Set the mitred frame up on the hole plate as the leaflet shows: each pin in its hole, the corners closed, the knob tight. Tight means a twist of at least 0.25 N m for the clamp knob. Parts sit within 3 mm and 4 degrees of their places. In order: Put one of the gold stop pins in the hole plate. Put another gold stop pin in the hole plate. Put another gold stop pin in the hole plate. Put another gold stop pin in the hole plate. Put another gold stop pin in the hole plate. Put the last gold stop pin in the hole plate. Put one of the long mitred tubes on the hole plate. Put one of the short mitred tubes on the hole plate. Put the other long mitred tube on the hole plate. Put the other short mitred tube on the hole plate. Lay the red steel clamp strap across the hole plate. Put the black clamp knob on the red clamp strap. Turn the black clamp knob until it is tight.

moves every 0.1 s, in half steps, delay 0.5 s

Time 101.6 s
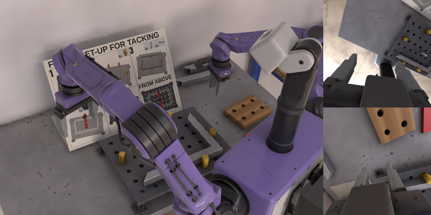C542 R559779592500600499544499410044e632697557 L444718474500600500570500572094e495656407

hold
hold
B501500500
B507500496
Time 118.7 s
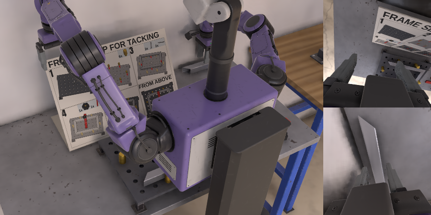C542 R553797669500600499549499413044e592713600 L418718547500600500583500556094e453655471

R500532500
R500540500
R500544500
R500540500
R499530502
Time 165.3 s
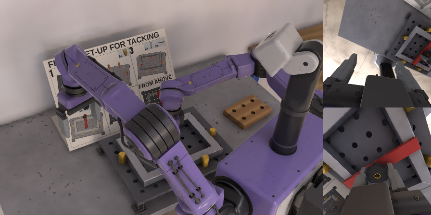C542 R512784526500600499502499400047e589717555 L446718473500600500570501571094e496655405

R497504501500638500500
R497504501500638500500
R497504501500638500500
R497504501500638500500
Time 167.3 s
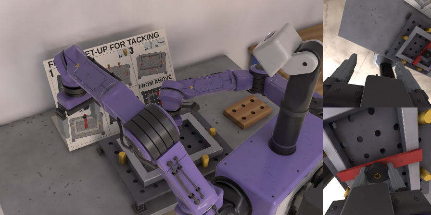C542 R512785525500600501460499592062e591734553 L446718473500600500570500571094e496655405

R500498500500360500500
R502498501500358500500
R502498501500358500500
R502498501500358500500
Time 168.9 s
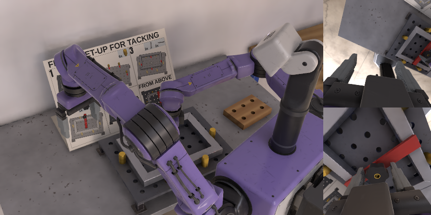C542 R511785526499600500516500401062e589717555 L446718473500600500570500571094e496655405

R500500500500360500500
R500500500500360500500e497486497
R500498500500360500500
R502498501501358498500
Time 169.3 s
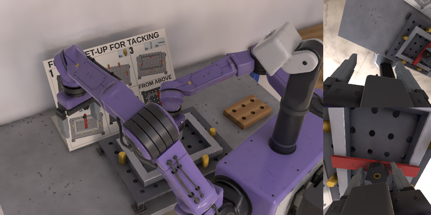C542 R511785526500600499582500443062e589713554 L446718473500600499570500571094e496655405

R503498499501366498500
R500498500500402500500
R501500498
R500500500
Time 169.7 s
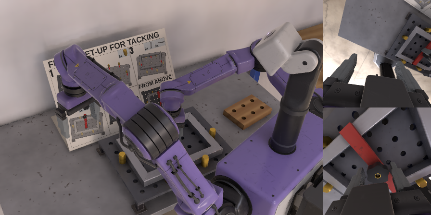C542 R511785525500600500598500520062e588709554 L446718473500600499570500571094e496655405

hold
hold
hold
R500500500500500500460
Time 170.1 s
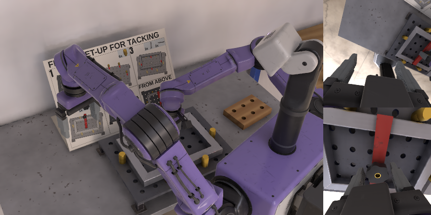C542 R511784525501600500563500578062e588707553 L446718473500600500570500571094e496655405

R500500500500500500460
R500500500500500500460
R500500500500500500490
R500500500500500500490
R500500500500500500490
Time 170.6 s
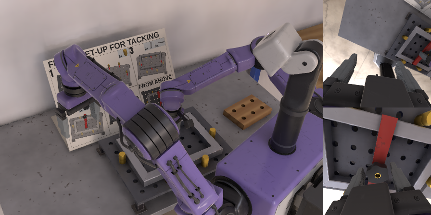C542 R511784525500600500560500580062e588706553 L446718473500600499570500571094e496655405

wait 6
R498500499
hold
hold
R498500499500544500500
R498500499500590500500
R498500499500626500500e501518503
R497500501500638500500
R497500501500642500500
R498500499500642500500
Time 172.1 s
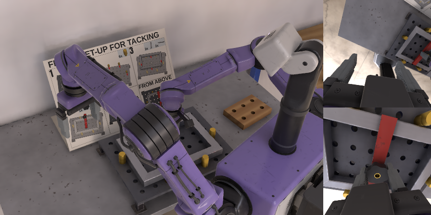C542 R512784525501600500560500580047e588706553 L446718473500600499570501571094e496655405

R498500499500644500500e502526505
R498500499500642500500
R498500499500642500500
R498500499500642500500
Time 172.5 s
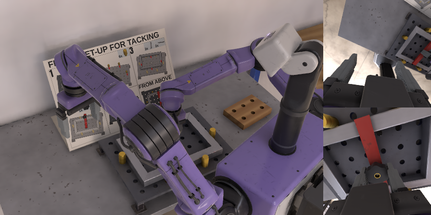C542 R511784525501600500594500535047e588709553 L446718473500600499570500571094e496656405

R498502499500644500500
R498502499500644500500
R498502499499642502500
R498502499499642502500
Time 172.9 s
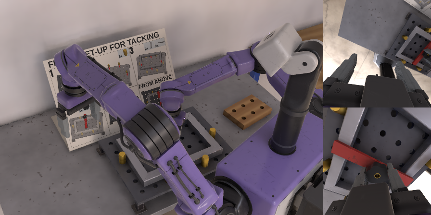C542 R511784526500600500590500457047e589712554 L446718473500600499570501571094e496655405

R499502497499642502500
R499502497499642502500e506534502
R499502497499642502500
R499502497499642502500
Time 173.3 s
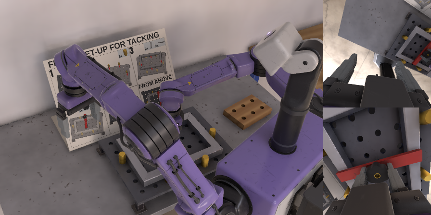C542 R511785526500600500531500405047e589716554 L446718473500600499570501571094e496655405

R499502497499642502500
R499502497499642502500
R499502497499642502500
R499502497500642500500e504540495
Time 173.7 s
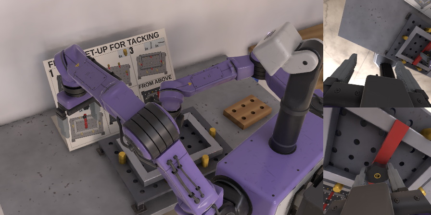C542 R512785526499600500453500412047e589719555 L446718473500600499570500571094e496655405

R499502497500642500500
R499502497500642500500
R496500499500642500500
R496500499500636500500
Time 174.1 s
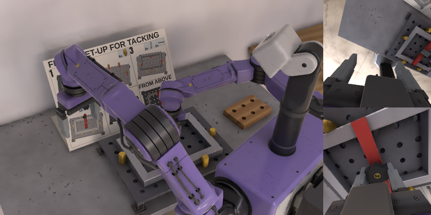C542 R512785526499600500404500473047e590724555 L446718473500600500570500571094e496656405

R496500499502598501500
R496500499502556501500
hold
hold
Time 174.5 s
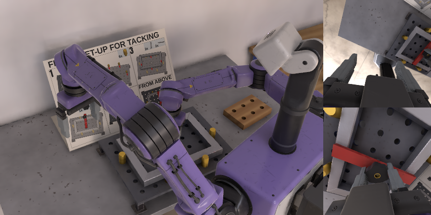C542 R512785525500600501414500550047e590730554 L446718473500600499570501571094e496655405

hold
hold
R496500499500498500515
hold
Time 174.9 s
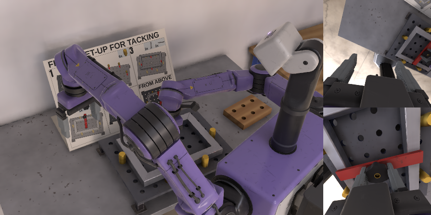C542 R512785525500600501458500591047e591734553 L446718473500600499570501571094e496655405

hold
R500500500502500501500
R502500501502476501500
R502500501500434500500
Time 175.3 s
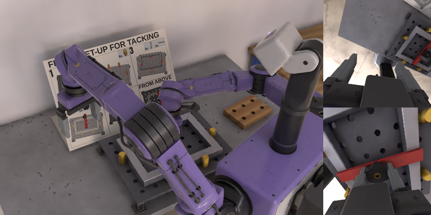C542 R512785525501600501461500592047e591735553 L446718473500600499570501571094e496655405

R502502501500392500500
R500502500500370500500
R500502500500362500500
R500500500500360500500
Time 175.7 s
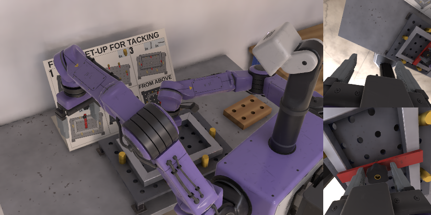C542 R511785525500600501460499592062e590735553 L446718473500600500570500571094e496655405

R500498500500358500500
R500498500500358500500e497472503
R500498500500358500500
R500500500500360500500
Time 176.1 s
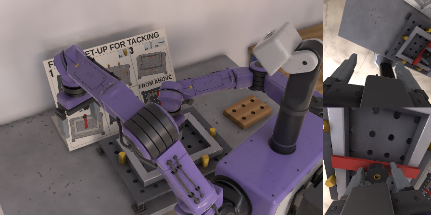C542 R512785525500600501417499555062e590731554 L446718473500600500570500571094e496655405

R500498500500360500500
R502500501500360500500
R502500501500358500500
R502500501500358500500
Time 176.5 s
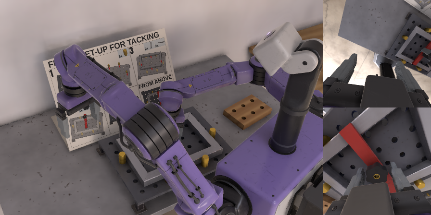C542 R512785526499600501402499478062e590725554 L446718473500600499570500571094e496655405

R500498500500358500500
R500498500500360500500e496482499
R500500500500360500500
R500500500500360500500
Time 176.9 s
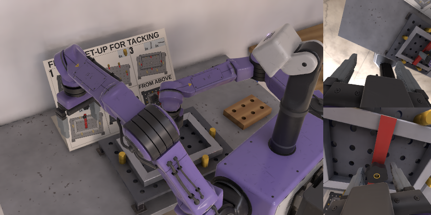C542 R512785526499600500448500415062e589721555 L446718473500600500570500571094e496656405

R500500500500358500500
R500498500500358500500
R501498503500358500500
R502498501500360500500
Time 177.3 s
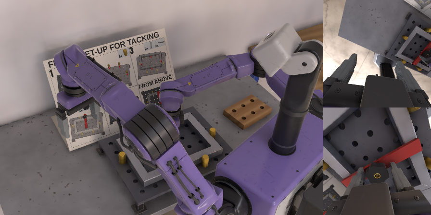C542 R511785526499600500526500403062e589716554 L446718473500600499570500571094e496655405

R500498500500360500500
R501500498500360500500e495488496
R499498497501358498500
R501500498501358498500
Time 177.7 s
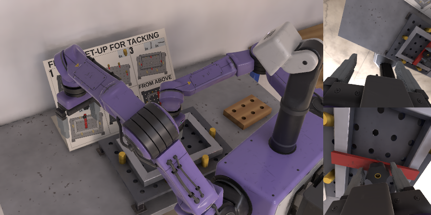C542 R511785526500600499588500452062e589713554 L446718473500600499570500571094e496655405

R498498499500382500500
R500500500500426500500
hold
hold
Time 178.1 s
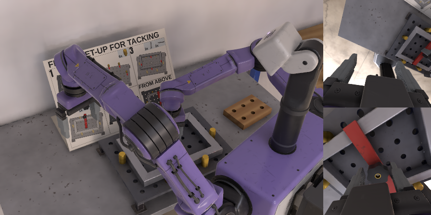C542 R511785525500600500596500529062e588709553 L446718473500600499570500571094e496655405

hold
hold
R500500500500500500460
R500500500500500500460
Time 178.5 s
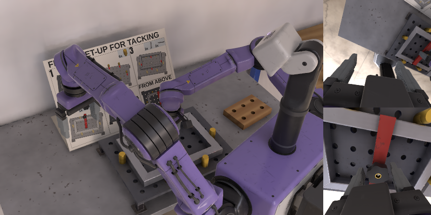C542 R511785525501600500561499579062e587707553 L446718473500600500570500571094e496655405

R500500500500500500460
R499500497500500500490
R499500497500500500490
R499500497500500500490
hold
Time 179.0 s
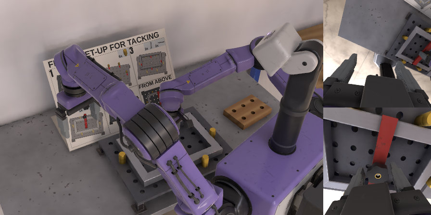C542 R511785525501600500560499580054e587707553 L446718473500600500570500571094e496655405

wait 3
R501500498500544500500
R501500498500590500500
R500500500500626500500
R500500500500638500500
R500500500499642502500e508526507
R499500497499642502500
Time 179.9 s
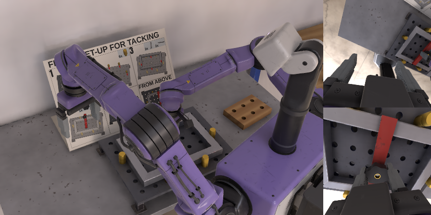C542 R511785525501600500560499580047e587707553 L446718473500600499570501571094e496655405

R499500497500642500500
R499500497500642500500
R499500497499642502500
R499500497499642502500
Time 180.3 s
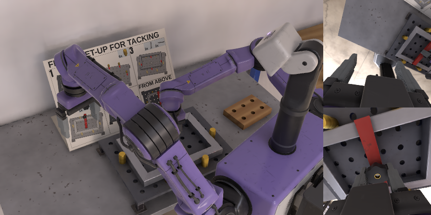C542 R511785525501600500594499535047e588708553 L446718473500600499570500571094e496655405

R496500499500640500500
R496500499500640500500
R496500499500640500500e503530503
R497500501500642500500
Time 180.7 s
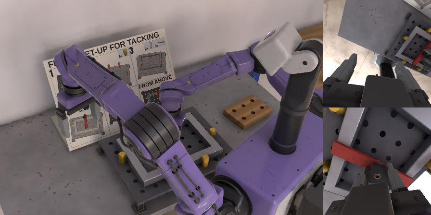C542 R511785526501600499590499456047e588712554 L446718473500600499570501571094e496655405

R497500501500642500500
R497502501502642501500
R498502499502642501500
R498502499500642500500
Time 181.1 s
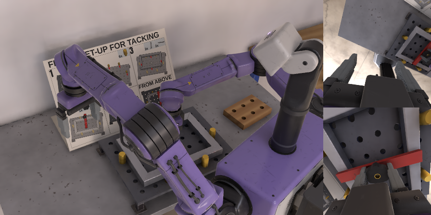C542 R512785526500600499531499405047e589715554 L446718473500600499570501571094e496655405

R498502499500642500500
R497502501500642500500
R497502501500642500500e503540497
R497502501500642500500
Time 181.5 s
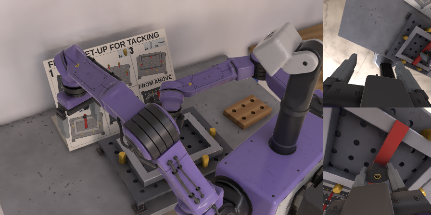C542 R512785526499600500453499412047e590720555 L446718473500600500570500571094e496655405

R497502501500642500500
R499502502500642500500
R499502502500640500500
R499504502500634500500
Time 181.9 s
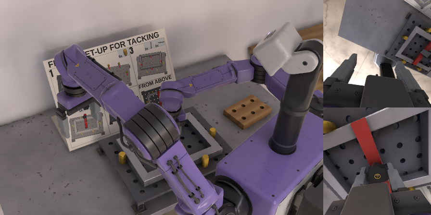C542 R512785526499600500404499473047e590724555 L446718473500600500570500571094e496655405

R499504502500596500500
R499502502500554500500
hold
hold
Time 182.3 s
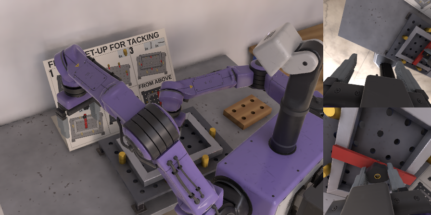C542 R512785525500600501414499551047e591730554 L446718473500600500570500571094e496655405

hold
hold
R499502502500500500515
hold
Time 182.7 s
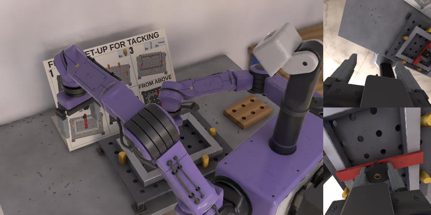C542 R512785525500600501458499591047e591734553 L446718472500600500570500571094e496655405

R500502500
hold
R501500498500476500500
R501500498500432500500
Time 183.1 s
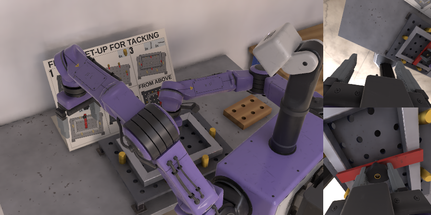C542 R512785525500600501461499592048e591734553 L446718473500600500570500571094e496655405

R500500500500392500500
R501500498500368500500
R501498498500362500500
R501498498500360500500
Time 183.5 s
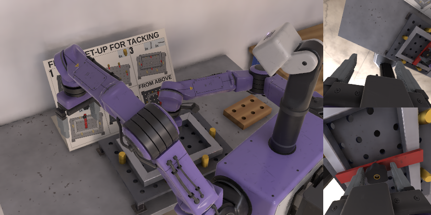C542 R512785525500600501461499592062e591735553 L446718473500600499570500571094e496655405

R502498501500358500500
R500500500500358500500
R499500502500358500500e497476501
R499500502500360500500
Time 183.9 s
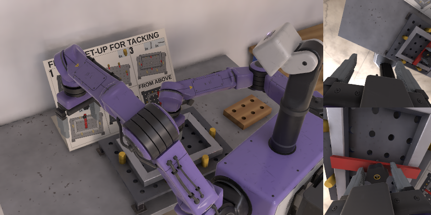C542 R512786525500600501417499555062e590731554 L446718473500600499570500571094e496655405

R500500500500360500500
R500498500500360500500
R501498498500358500500
R501498498500358500500
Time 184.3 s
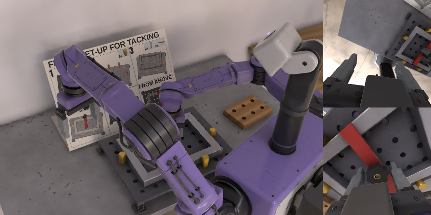C542 R512785526499600500402499478062e590725555 L446718473500600499570500571094e496655405

R500498500500358500500
R500500500500360500500
R500500500500360500500e499478497
R500500500500360500500 Le500504500
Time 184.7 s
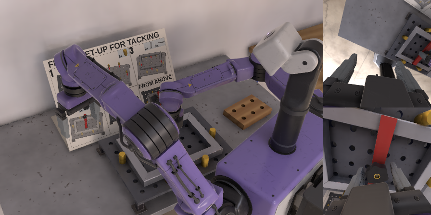C542 R512785526499600500448499415062e589721555 L446718473500600499570500571094e496655405

R500498500500358500500e499482497
R500496500500358500500
R502500501500358500500
R500500500500360500500
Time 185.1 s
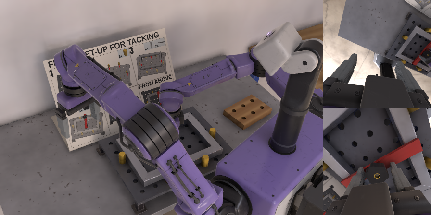C542 R511785526500600500526500403062e589716554 L446718473500600499570500571094e496655405

R500500500500360500500
R500500500500360500500
R500498500501358498500
R500500500501358498500
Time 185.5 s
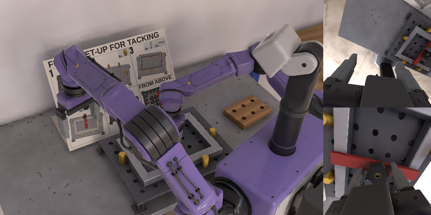C542 R511785525500600500588500452062e588712554 L446718473500600499570500571094e496656405

R500500500501382498500
R500500500500426500500
hold
hold
